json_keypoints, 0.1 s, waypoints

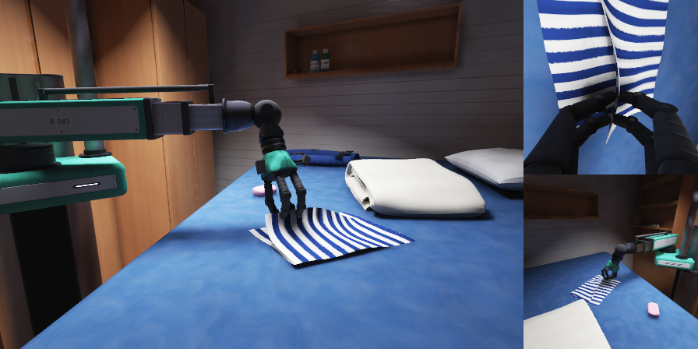R 459 504 53, 41 -5 -91, 90 -12 41, 1, tips 18 0 142, 18 17 142, -18 9 140, -18 -8 140. Camera 1011 84 298, -82 53 -21, 54 84 -2
{"arm": {"points": [410.1, 510.8, 162.5, 449.5, 505.7, 48.8, 468.3, 503.2, 57.3], "thumb": [18.5, 0.4, 141.9], "index": [18.4, 17.2, 142.2], "middle": [-18.4, 9.1, 140.1], "ring": [-18.4, -8.1, 139.6]}}

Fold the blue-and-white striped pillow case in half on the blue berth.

{"arm": {"points": [371.7, 515.7, 162.6, 409.6, 511.1, 48.3, 428.3, 508.7, 56.5], "thumb": [18.4, 6.9, 138.9], "index": [18.4, 10.6, 140.7], "middle": [-18.4, 3.8, 137.8], "ring": [-18.4, -3.6, 137.8]}}
